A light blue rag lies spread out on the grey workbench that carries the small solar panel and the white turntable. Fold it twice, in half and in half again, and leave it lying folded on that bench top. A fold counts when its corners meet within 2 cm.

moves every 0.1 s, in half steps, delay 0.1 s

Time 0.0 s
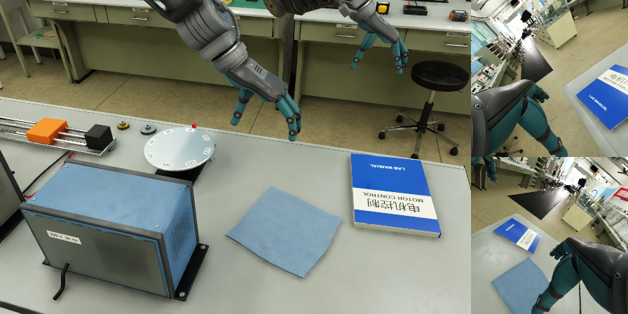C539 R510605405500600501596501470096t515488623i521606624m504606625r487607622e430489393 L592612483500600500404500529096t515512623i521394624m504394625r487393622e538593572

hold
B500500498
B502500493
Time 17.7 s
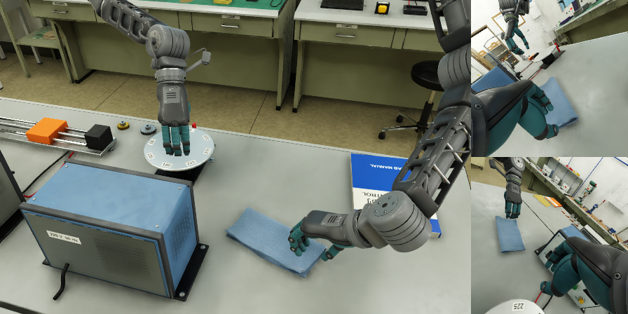C539 R468630425500600500508500400029t515525624i521569625m504569625r488569621e409568520 L536662372490599508580513441030t515476624i521431625m504431625r487430622e608584415

L497530501
L497514501
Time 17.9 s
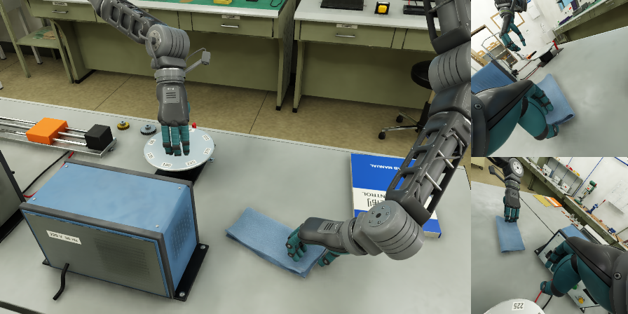C539 R468630425500600500508500400029t515525624i521569625m504569625r488569621e409568520 L536666372490599508580513441030t515476624i521431625m504431625r487430622e606584415

L501510503
hold
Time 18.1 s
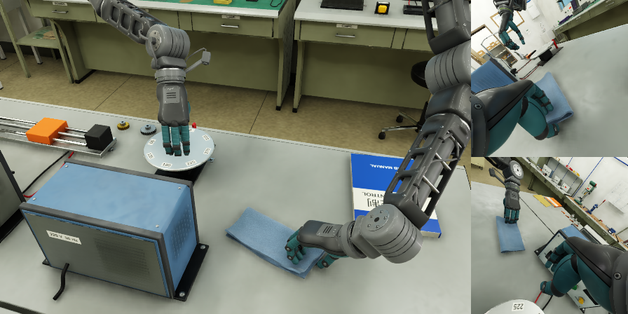C539 R468630425500600500508500400029t515525624i521569625m504569625r488569621e409568520 L536666372490599508580513441028t516475624i521431625m504431625r487430622e605584415

L500508504t498501501i501501501
L500506504
hold
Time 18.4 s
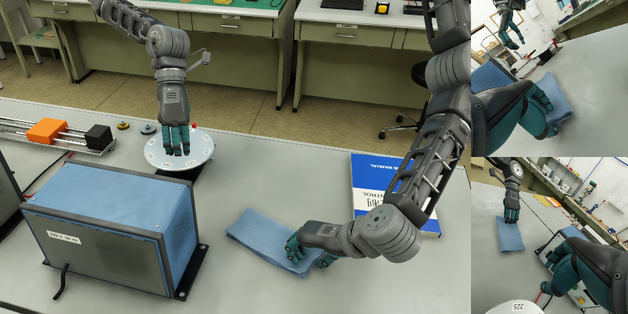C539 R468630425500600500508500400029t515525624i521569625m504569625r488569621e409568520 L536666372490599508580513441028t516474624i521431626m504431625r487430622e605584415

Lt497502501
Lt497502500
Li500500499
Lt497499500i500502499m499501500r500502500
L500506504t498496500i500507500m500505500r500506500
L497506507t499496500i500505500
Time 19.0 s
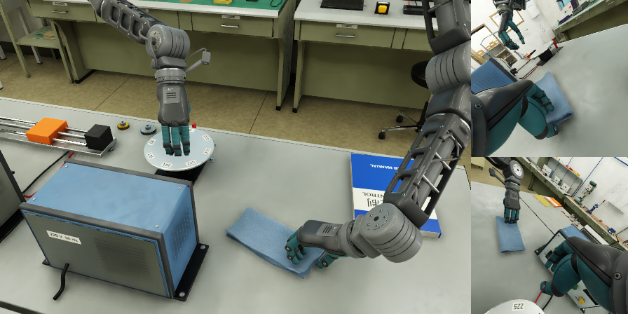C539 R468630425500600500508500400029t515525624i521569625m504569625r488569621e409568520 L536666372490599508580513441028t516474624i521432625m504431625r487431622e606584415

L494506508t499495500i500505500m500505500r500506500
L492506507t500495500i500506500m500505500r500506500
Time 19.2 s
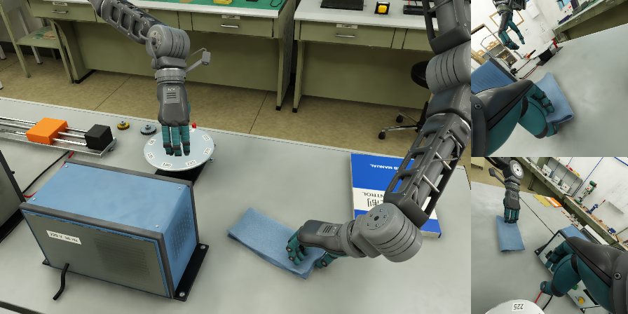C539 R468630425500600500508500400029t515525624i521569625m504569625r488569621e409568520 L535666372490599508580513441020t515472624i521437626m504436625r487436622e606585415

L492504507m500504500r500506500
L493506510t500495500i500506500m500504500r500506500
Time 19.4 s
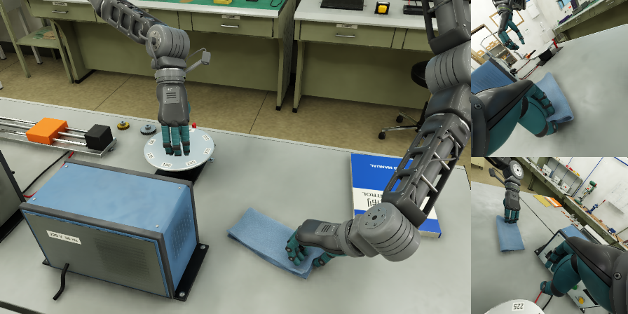C539 R468630425500600500508500400029t515525624i521569625m504569625r488569621e409568520 L535666373490599508580513441016t515470625i521439626m504438625r487438622e605585415

L494504508t500495500i500506500m500504501r500506500
L494504508t500495500i500505500m500503501r500506500
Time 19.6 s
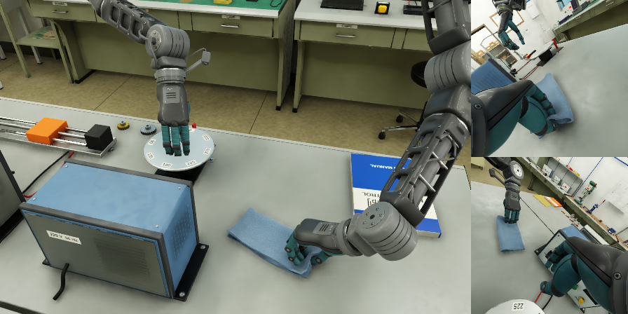C539 R468630425500600500508500400029t515525624i521569625m504569625r488569621e409568520 L534666373490599508580513441008t515467625i521444625m504442624r487443622e605585416

L494506508t500494500i500506500m500504501r500506499
L494506508t500493499i500506499m500504500r500507499
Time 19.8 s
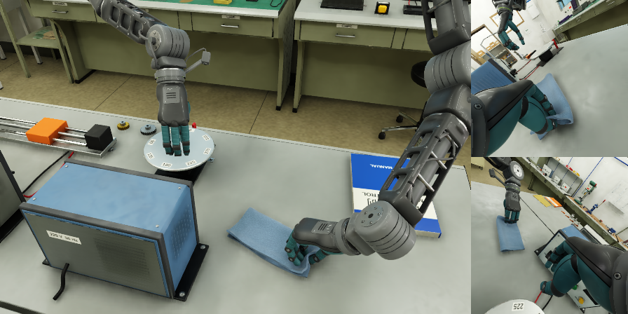C539 R468630425500600500508500400029t515525624i521569625m504569625r488569621e409568520 L533666374489599508580513441006t515466625i521446626m504444625r487445622e605585416

L495506506t500496499i500506498m500504500r500506500
L497508507i500503499m500505500
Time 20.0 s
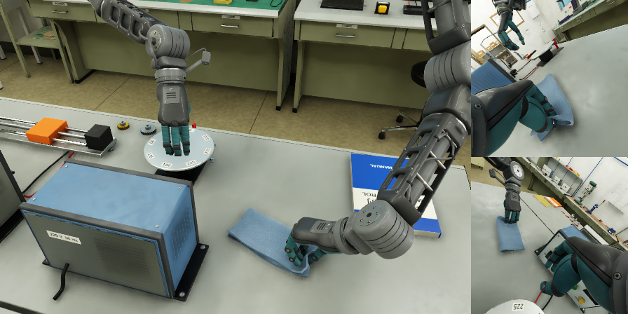C539 R468630425500600500508500400029t515525624i521569625m504569625r488569621e409568520 L533666374489599508580513441003t515466626i522449626m504447625r487450622e605585416

Lm500505500
Lt500493499i499501500m500502500
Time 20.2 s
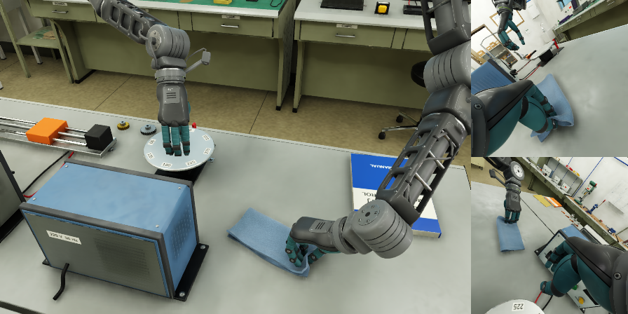C539 R468630425500600500508500400029t515525624i521569625m504569625r488569621e409568520 L532666374489599508580513441003t515468626i522449626m504450625r487453622e605585416

Lt502475491i498511495m500504497
L500496504501500498500t505459481i497520490m501509494
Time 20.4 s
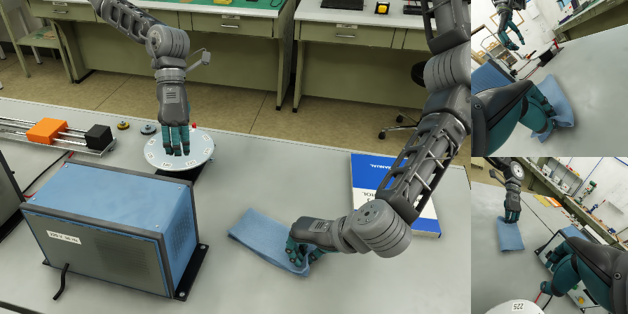C539 R468630425500600500508500400029t515525624i521569625m504569625r488569621e409568520 L532666374489599508580513441003t515468626i521449626m504450625r487453622e605585416

L498478505500500496500t507450471i497528485m501513492
L490454508496500494500
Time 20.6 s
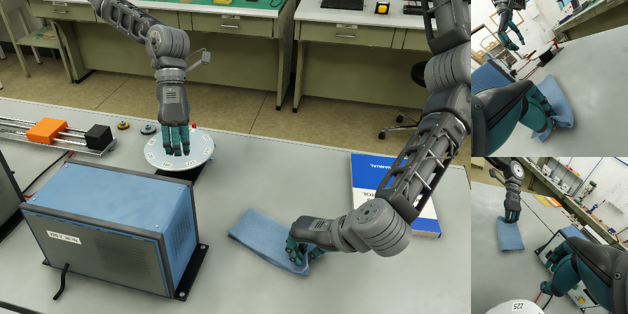C539 R468630425500600500508500400029t515525624i521569625m504569625r488569621e409568520 L532665375491599508580512441000t515464625i522449626m505450625r487453622e606585416

L481434513493500492500
L465430524490502489500
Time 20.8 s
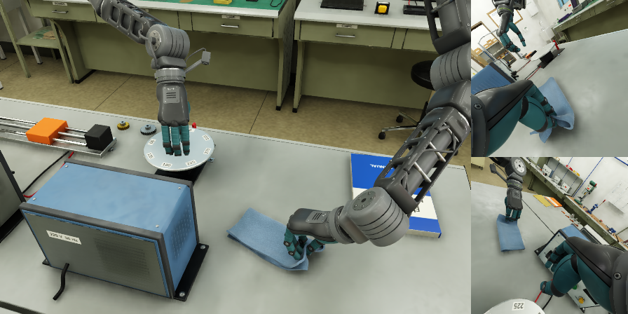C539 R468630425500600500508500400029t515525624i521569625m504569625r488569621e409568520 L531658376494600505580508440000t515464625i521450626m504450625r487453622e610584415

L450440537490502484500t507451471i496528484m501514493
L444454543490500484500
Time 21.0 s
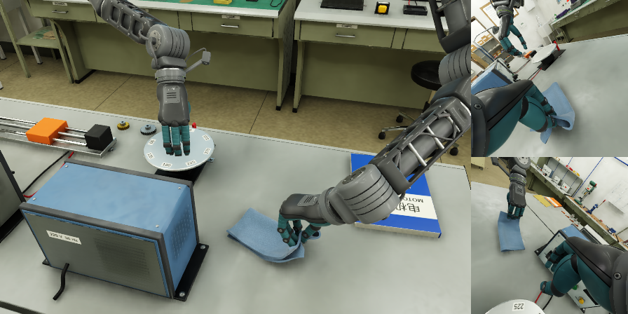C539 R468630425500600500508500400029t515525624i521569625m504569625r488569621e409568520 L527653379498600502580503440000t515464625i521450626m504450625r487453622e612583415

L448466538491500487500
L467478525i496529484
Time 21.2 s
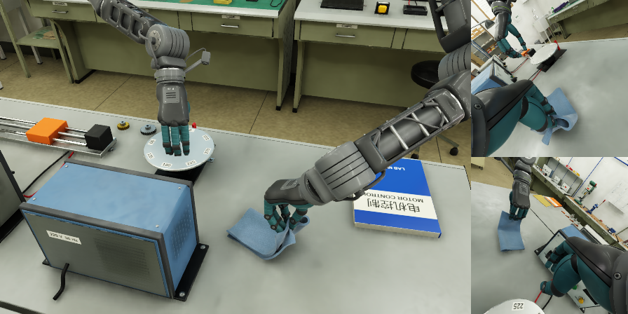C539 R468630425500600500508500400029t515525624i521569625m504569625r488569621e409568520 L520648384505600497580495440000t515464625i522450626m504452625r487453622e610582413

L486490511499500497500
hold
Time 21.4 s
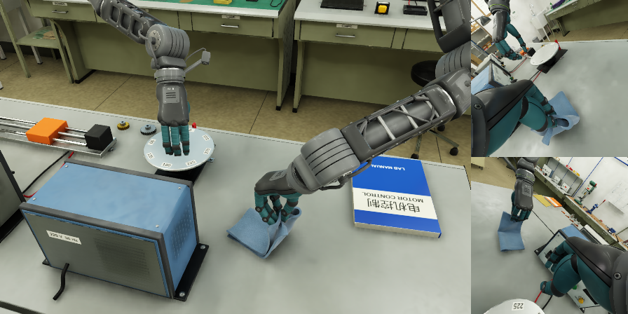C539 R468630425500600500508500400029t515525624i521569625m504569625r488569621e409568520 L519646385506600496580493440000t515464625i522450626m504452625r487453622e609582413

Lt507450471
hold
hold
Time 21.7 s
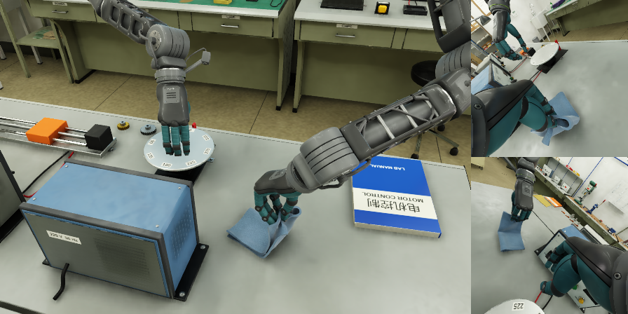C539 R468630425500600500508500400029t515525624i521569625m504569625r488569621e409568520 L519646385506600496580493440000t515464626i521450626m504452625r487453622e609582413

L483506512496500494500m502514492
L464514526490500489500
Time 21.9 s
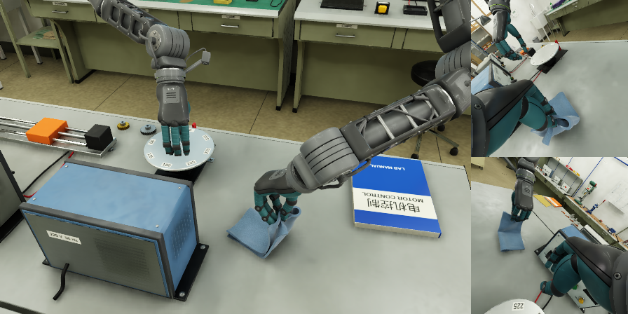C539 R468630425500600500508500400029t515525624i521569625m504569625r488569621e409568520 L518647386507600496580491440000t515464626i521450626m504452625r487453622e608582413

L443522540486500483500e450502495
L435530547485500480500t507450470e434504496
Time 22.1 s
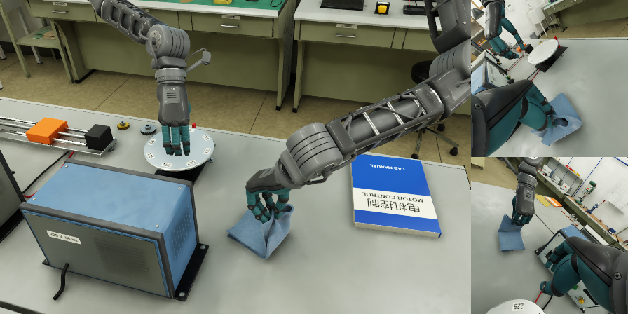C539 R468630425500600500508500400029t515525624i521569625m504569625r488569621e409568520 L513649390513599491579484441000t515464626i521450626m504452625r487453622e603583413

L436544544484500482500
L448554538487500485500
